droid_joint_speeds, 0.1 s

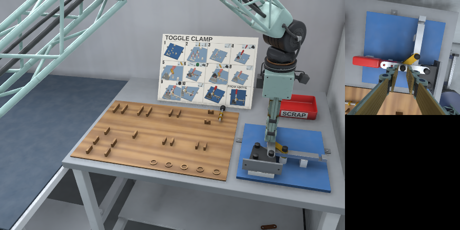R joints 76 55 75 0 51 46, 257 -922 93, 0 0 -100, -84 54 0, 27. Torso joints 154. Base. Camera -472 -406 744, 81 -20 -55, -28 -96 -6

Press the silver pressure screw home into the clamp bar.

[-0.02, -0.04, -0.02, 0.00, 0.07, -0.06, 0.85, 0.000, 0.000, 0.000, 0.00]
